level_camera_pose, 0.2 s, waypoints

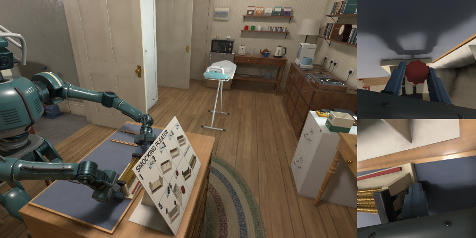R -229 661 603, 34 88 33, -20 42 -89, 0. L -167 655 852, -1 62 -79, 94 -26 -22, 38. Base. Camera 1534, 1 45 89, 100 -2 0
R443665401534588533480542411000 L458664463499562421594474478038 B500500500

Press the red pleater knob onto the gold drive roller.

L458664462499562421594474479028
